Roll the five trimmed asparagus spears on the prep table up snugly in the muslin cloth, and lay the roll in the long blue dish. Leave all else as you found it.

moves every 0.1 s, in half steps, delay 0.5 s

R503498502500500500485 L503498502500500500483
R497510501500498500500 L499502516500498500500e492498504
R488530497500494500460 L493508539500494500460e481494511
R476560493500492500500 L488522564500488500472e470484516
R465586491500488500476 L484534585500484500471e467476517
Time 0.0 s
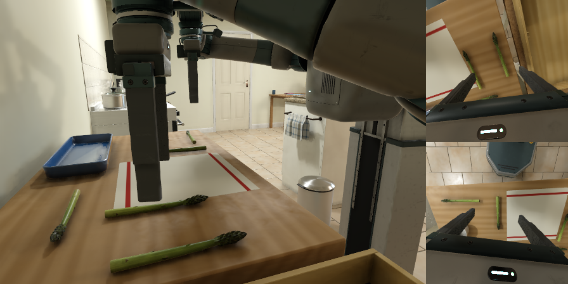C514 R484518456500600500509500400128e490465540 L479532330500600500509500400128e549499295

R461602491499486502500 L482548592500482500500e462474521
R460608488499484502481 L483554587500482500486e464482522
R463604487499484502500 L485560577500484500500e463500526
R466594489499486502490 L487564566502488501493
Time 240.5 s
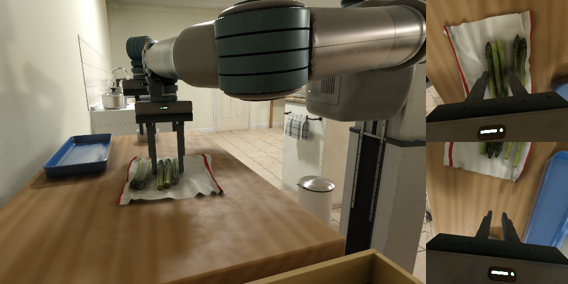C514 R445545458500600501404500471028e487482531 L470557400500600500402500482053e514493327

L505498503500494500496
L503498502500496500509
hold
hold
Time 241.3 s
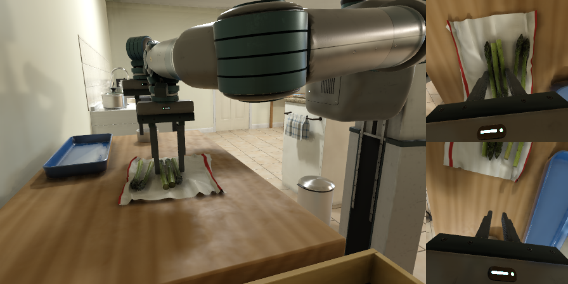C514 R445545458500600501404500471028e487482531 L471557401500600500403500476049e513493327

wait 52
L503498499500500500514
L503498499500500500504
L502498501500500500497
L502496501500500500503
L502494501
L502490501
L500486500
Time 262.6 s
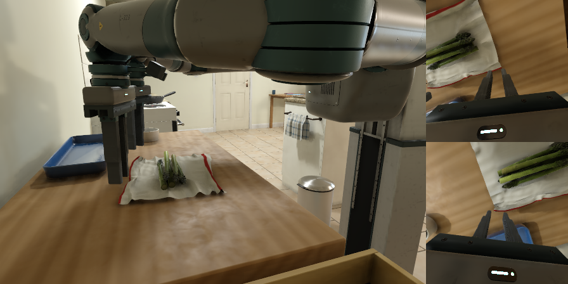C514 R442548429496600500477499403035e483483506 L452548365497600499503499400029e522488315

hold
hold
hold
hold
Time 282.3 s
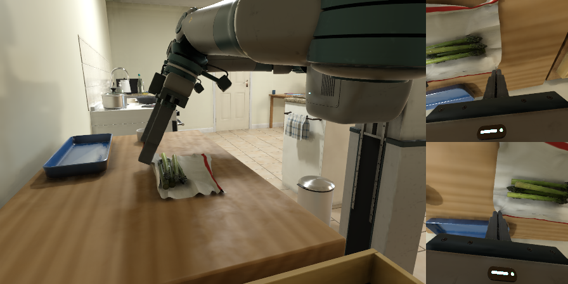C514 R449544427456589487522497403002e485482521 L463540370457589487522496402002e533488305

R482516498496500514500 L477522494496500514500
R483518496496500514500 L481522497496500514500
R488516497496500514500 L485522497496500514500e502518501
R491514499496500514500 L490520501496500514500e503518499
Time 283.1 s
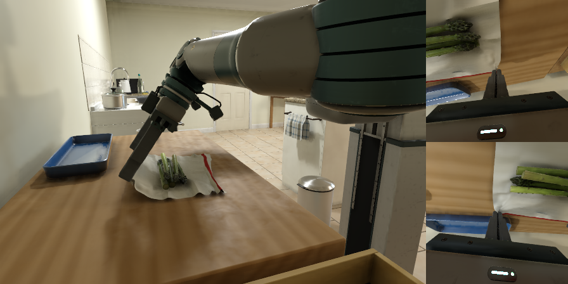C514 R441549425443580482522495403002e485488521 L454548367443580482523494403002e533494305

L501506503
hold
L503500502499500502500
R502498501
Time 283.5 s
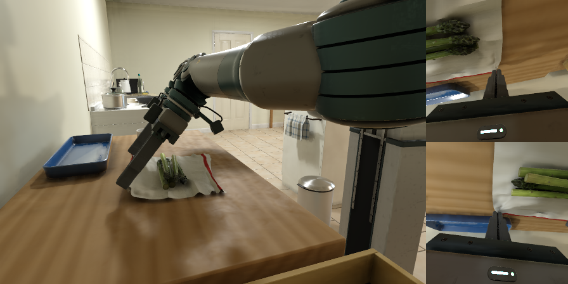C514 R440551425437576481523494403002e485491522 L452551367438576480523494403002e534497305

L502496501
hold
hold
hold
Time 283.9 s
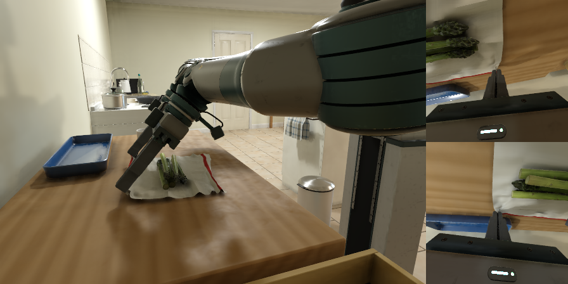C514 R439552425436574481523494403002e485492522 L452552367436575480523494403002e534498305

L501496503
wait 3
R505494503 L505490503
R508488503 L508482503501500498500
R511480505499500497500 L511474505
R516476506501500496500 L516470506501500496500
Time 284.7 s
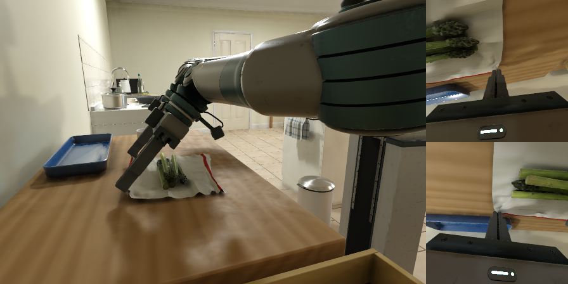C514 R439552425436574481523494403002e485492522 L452552367436574480523494403002e534498305

R517474507 L519468508
R517474507502500497500 L519468508501500496500
R517476507501500496500 L522470507
R520478506501500496500 L523472506501500496500
R522482507501500496500 L524476507501500496500
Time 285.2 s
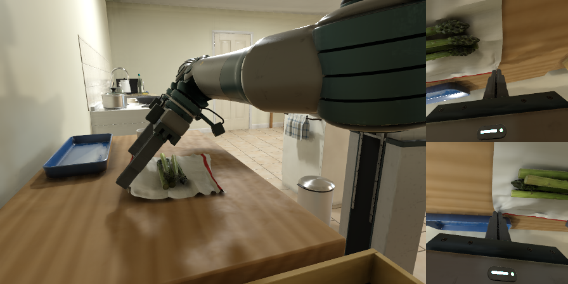C514 R440551425436574481523494403002e485492522 L453550367436575480523494403002e534497305

R523484508502500497500 L524478507501500496500
R523484508503500495500 L526478508501500496500
R524486507502500494500 L528480509502500494500
R526486508503498492500 L531480508503500492500
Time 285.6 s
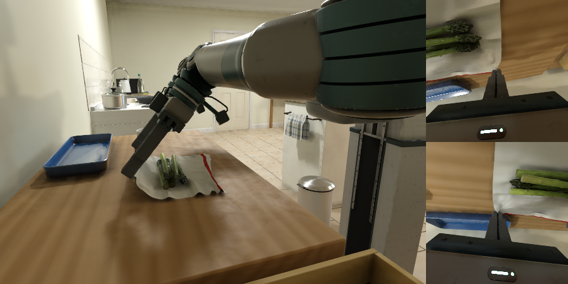C514 R443547426438576481523494403002e485488523 L456545368438576481523494403002e534495304

R528488509503498492500 L534484511503500492500e498480499
R529488510503498492500 L533484512503500492500e498482499
R531490508503500492500 L534488513503498492500
R529492510503500492500 L534490513503498492500
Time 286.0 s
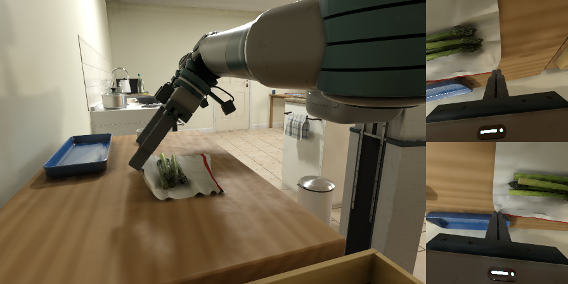C514 R446544427440578482522495403002e485486523 L459542369440578481523494403002e534493304

R531496508503500492500 L535494512503498492500
R531500511503500492500 L534498513503500492500
R531502511503500492500 L536500514503500492500
R531504511503498492500 L537502513503500492500
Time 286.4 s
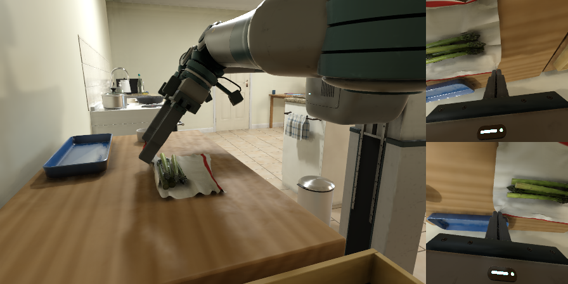C514 R451542428443581483523495403002e485484524 L464539370443580483522495403002e534490303

R531504511503498492500 L537504513501498491500
R529506510503498492500 L534506511501498491500
R527508511503500492500 L533508512503498492500
R525512509503500492500 L531512511503498492500
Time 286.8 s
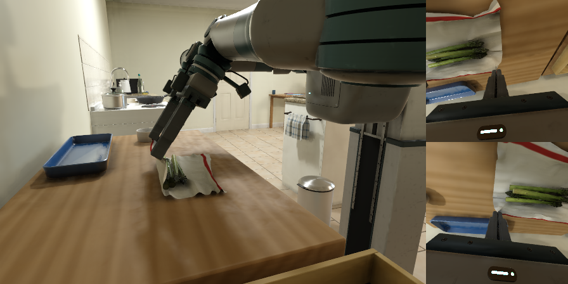C514 R455542429447583484523496403002e485483524 L470538372447583484523496403002e534489304

R523514508503498492500 L531518508503498492500
R520514506 L529522507
R518514505503498495500 L524522507503498495500
R514512504502498497500 L520520506
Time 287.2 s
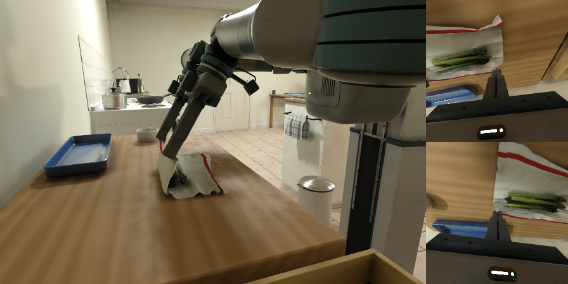C514 R460543431451586485523496403002e485482525 L476539374451586484523496403002e534489304

R509510504 L514514504502500497500
hold
R503502502 L505502503
hold
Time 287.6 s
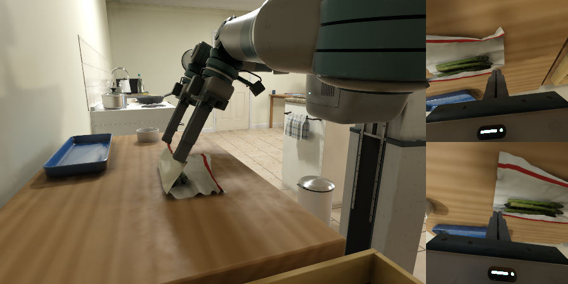C514 R464545432455588486524497403002e485483525 L481542375455588485524496403002e534490304

hold
hold
hold
hold
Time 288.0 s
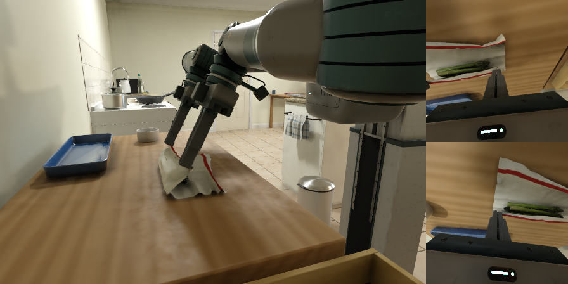C514 R465547432456589487525498403002e485484525 L483545376456589487524497403002e534492304

L503500502
hold
hold
hold
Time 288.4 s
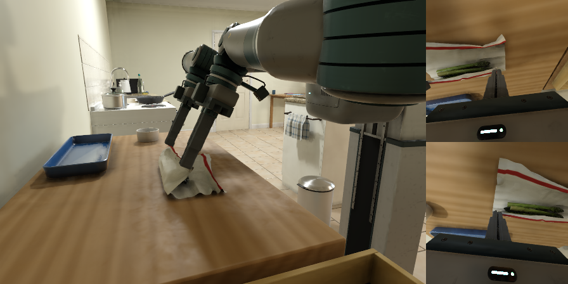C514 R465547432456589487525498403002e485484525 L483545376457589487524497403002e534492304

hold
hold
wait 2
R503500502 L503500502
R505502503499500502500 L503504502
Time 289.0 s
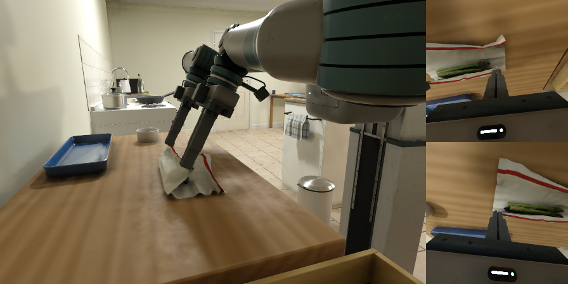C514 R465547432456589487525498403002e485484525 L483545376457589487524497403002e534492304

R505506503498500503500 L505508503
R505508503498500506500 L507512504499500502500
R507510504 L507514504
R508510503498500506500 L506514502
R508510503 L506512502499500502500
R507508504498500506500 L506510502
R507506504 L503508502
